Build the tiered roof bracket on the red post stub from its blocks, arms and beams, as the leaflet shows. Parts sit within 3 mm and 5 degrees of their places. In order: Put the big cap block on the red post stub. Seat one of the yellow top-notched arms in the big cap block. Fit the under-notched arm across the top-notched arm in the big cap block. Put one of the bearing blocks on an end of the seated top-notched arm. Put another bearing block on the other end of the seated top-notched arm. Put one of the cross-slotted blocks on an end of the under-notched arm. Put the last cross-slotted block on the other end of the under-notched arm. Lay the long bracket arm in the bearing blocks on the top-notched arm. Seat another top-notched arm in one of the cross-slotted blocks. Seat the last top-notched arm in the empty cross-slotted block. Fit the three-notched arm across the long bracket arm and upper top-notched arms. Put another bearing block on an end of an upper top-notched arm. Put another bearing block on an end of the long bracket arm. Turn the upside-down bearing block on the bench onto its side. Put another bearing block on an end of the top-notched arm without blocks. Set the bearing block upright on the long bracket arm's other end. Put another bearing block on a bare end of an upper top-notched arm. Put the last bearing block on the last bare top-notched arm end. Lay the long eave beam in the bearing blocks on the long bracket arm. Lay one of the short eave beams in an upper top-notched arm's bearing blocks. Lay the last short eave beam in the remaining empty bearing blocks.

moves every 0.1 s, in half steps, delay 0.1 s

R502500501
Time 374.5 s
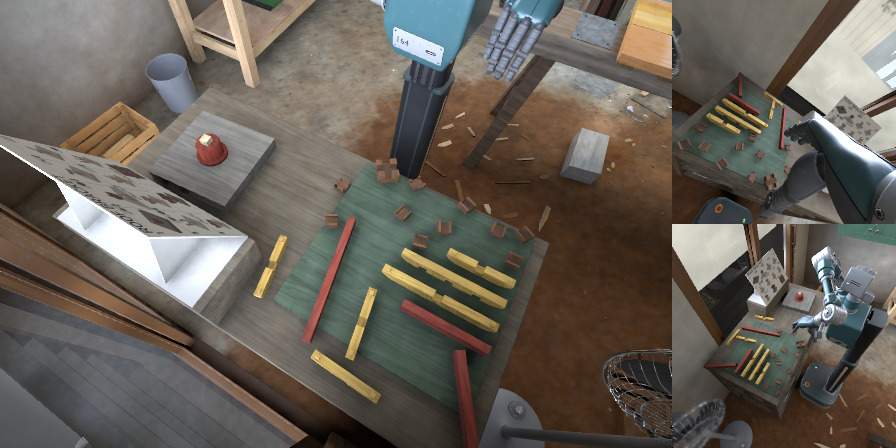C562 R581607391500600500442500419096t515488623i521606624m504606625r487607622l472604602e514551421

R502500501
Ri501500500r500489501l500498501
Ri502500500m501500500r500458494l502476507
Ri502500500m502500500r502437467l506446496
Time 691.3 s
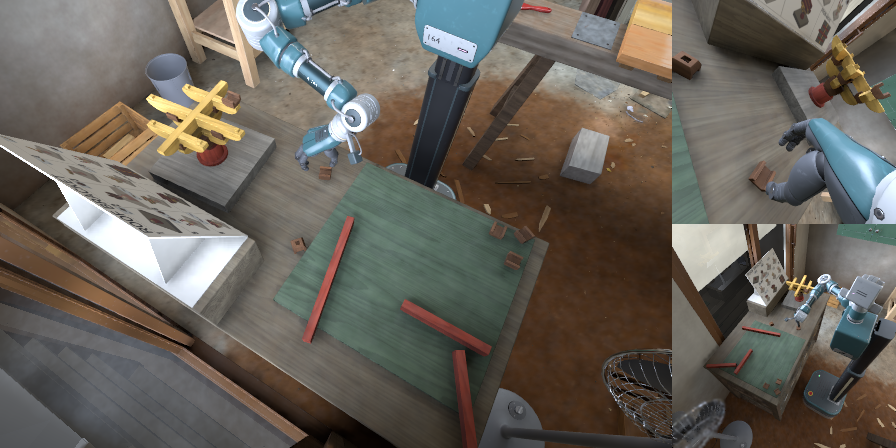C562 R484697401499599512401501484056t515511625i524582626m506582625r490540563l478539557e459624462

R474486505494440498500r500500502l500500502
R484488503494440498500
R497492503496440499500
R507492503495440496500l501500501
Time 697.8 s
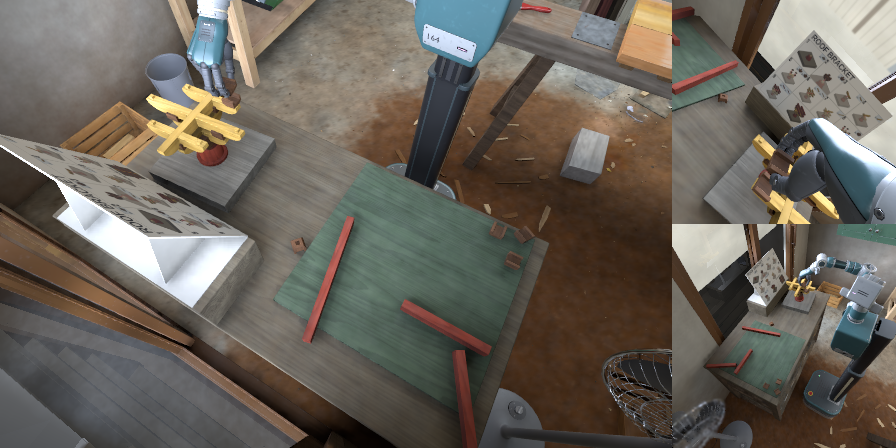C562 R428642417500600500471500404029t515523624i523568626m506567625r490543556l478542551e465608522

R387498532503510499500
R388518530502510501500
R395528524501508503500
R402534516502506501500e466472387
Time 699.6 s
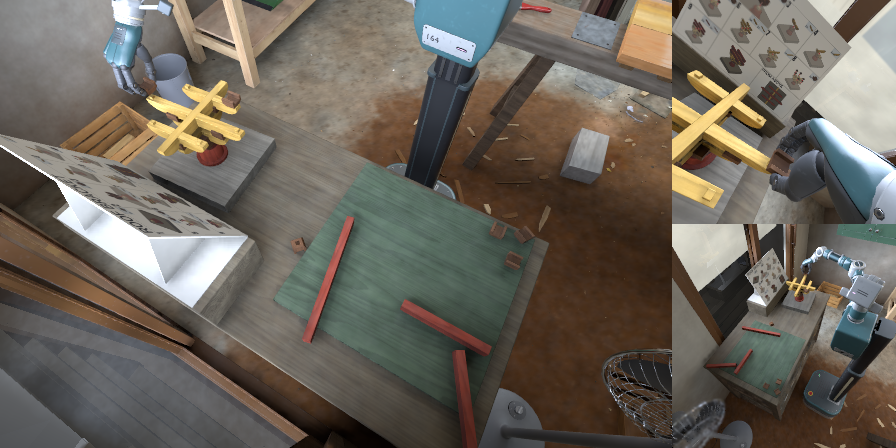C562 R379656429501600500456500410029t515523624i523568626m506567625r490543556l478542551e459606507

R559506462500476494500
R556506465
R555508467t500512497r500501500
R555510467
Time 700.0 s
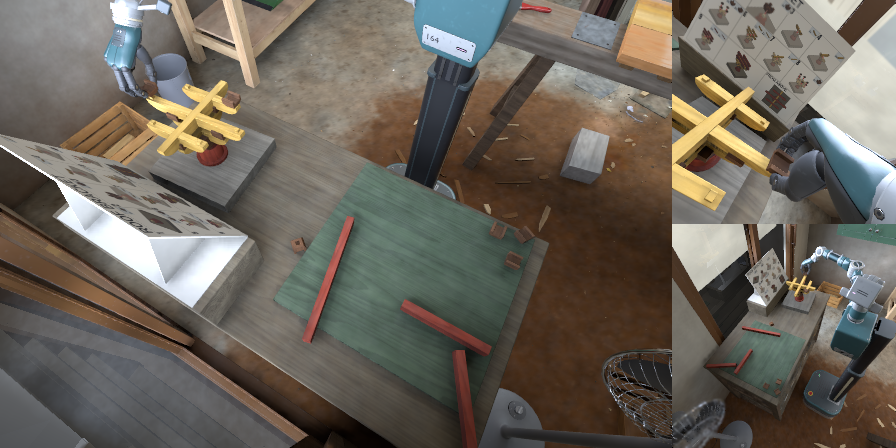C562 R380657428504600498460500409029t515523624i523568626m506567625r490543556l478542551e459607505

R558508466
hold
hold
hold
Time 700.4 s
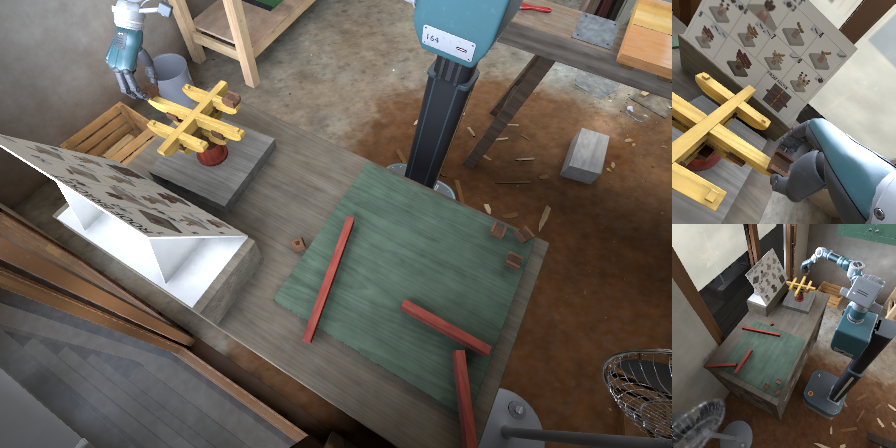C562 R380658428503600498460500409029t515523624i523567626m506567625r490543556l478542551e459607505

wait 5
R558498464
R559498462
hold
R558500466
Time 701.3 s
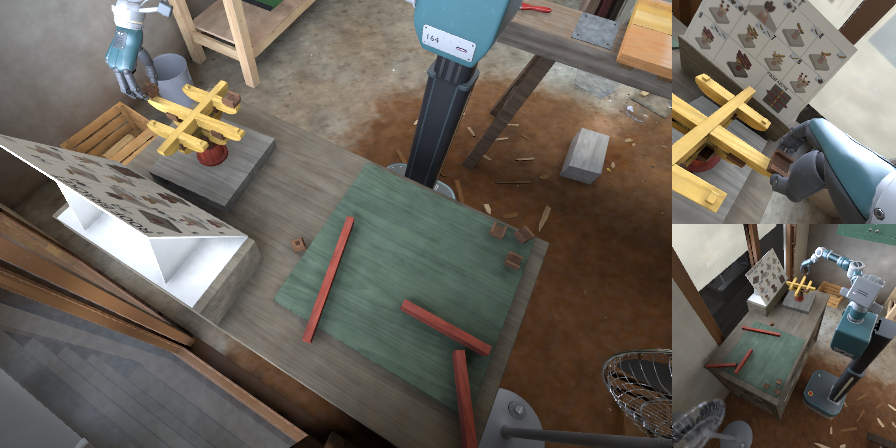C562 R380657427503600498460500409029t515523624i523567626m506567625r490543556l478542551e459607505

hold
hold
R554502469500486500500
R552502470498488499500
R551504472
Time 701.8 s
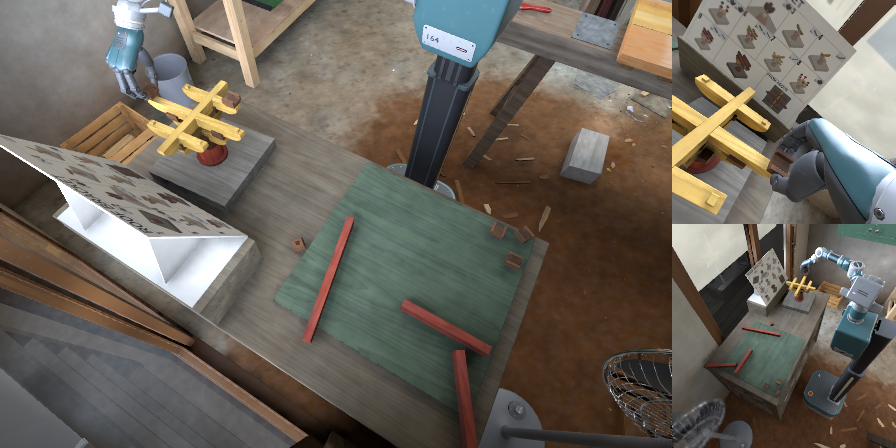C562 R380658427503600497459498409029t515523624i523567626m506567625r490543556l478542551e459607506

R552506470503486499500
R554508469
R555510467
hold
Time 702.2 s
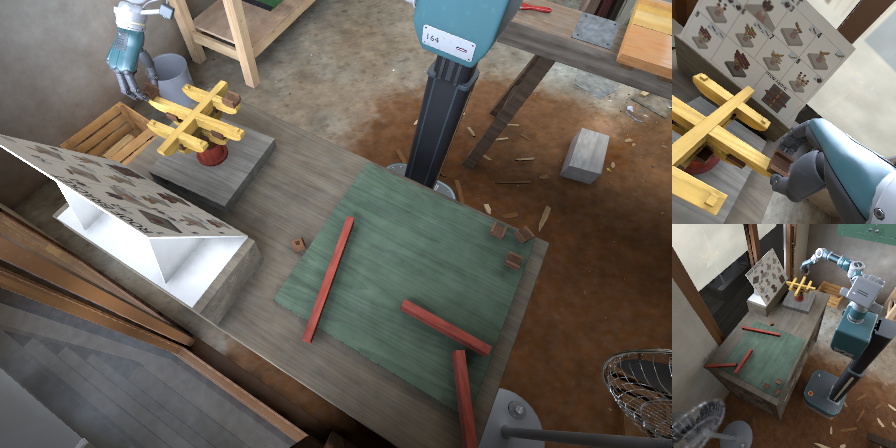C562 R380659427503600497458498409029t514523624i523567626m506567625r490543556l478542551e459608506

hold
hold
hold
Rt502512498i499493498m501495499
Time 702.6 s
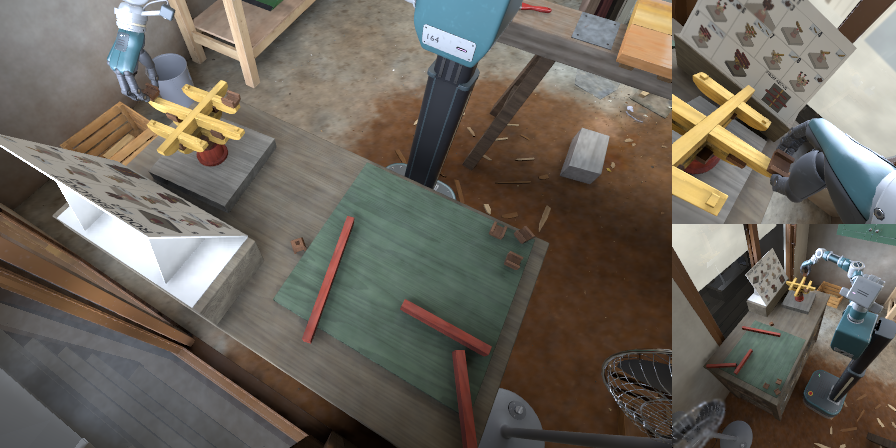C562 R380659427503600497458498409029t514523624i523567626m506567625r490543556l478542551e459608506

hold
hold
R554498469
R554494469
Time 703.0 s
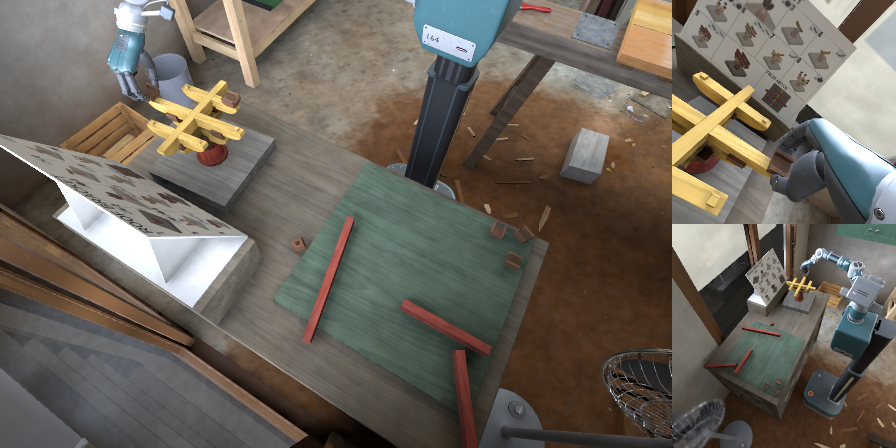C562 R380659427503600497458498409029t514522624i523567625m507567625r490543556l478542551e459608506

R554492471
R554494471
R554496471
R554496469
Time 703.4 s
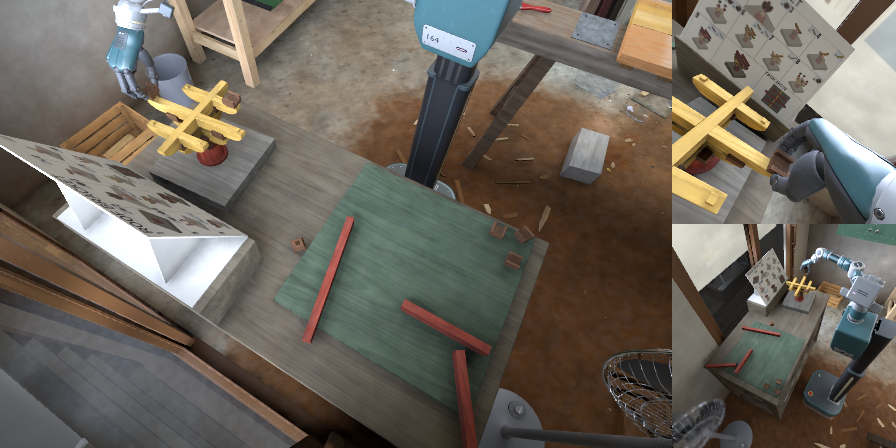C562 R380658428503600497458498409029t515522624i523567625m507567625r490543556l478542551e459607506

Rt503513497m499495498
hold
hold
hold
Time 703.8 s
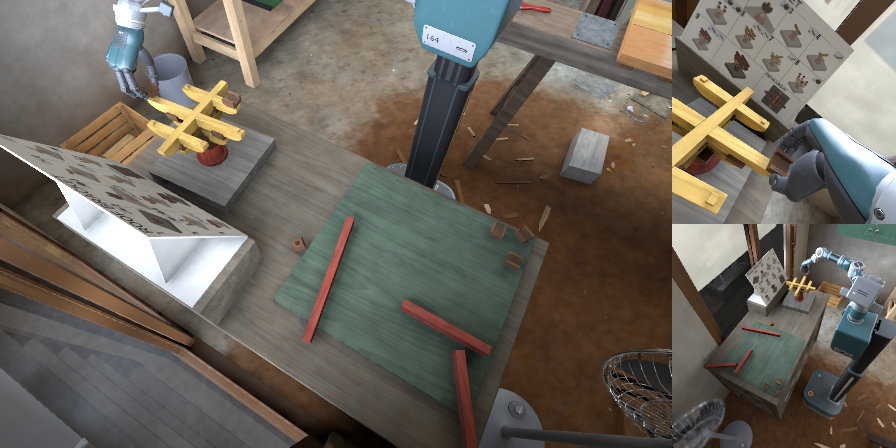C562 R380657427503600497458498409029t516523624i523567625m506567625r490543556l478542551e459607506

Rt500512498
hold
hold
hold
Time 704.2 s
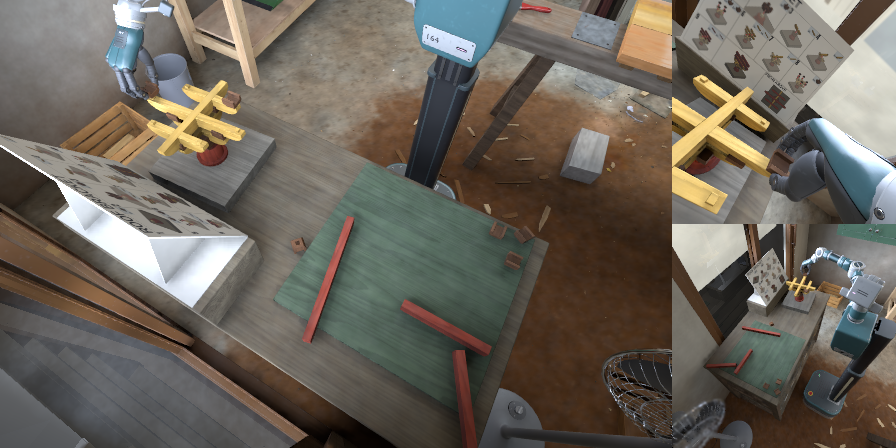C562 R380657427503600497458498409029t515522624i523567625m506567625r490543556l478542551e459607506

hold
R552500470
hold
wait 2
R553502467504482500500
